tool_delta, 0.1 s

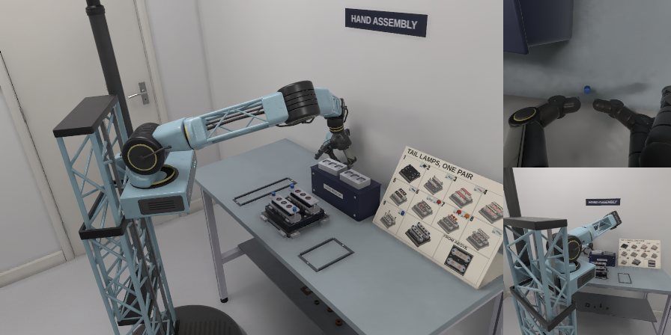R 308 891 1681, 13 99 9, -58 0 81, 18, tips 0 -22 158, 30 125 157, 0 19 160, -30 125 157. Base. Camera 936, -5 46 89, 99 10 0

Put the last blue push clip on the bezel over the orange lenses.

R500499501501499501500t500500500i500500500m500500500r500500500 B500500500
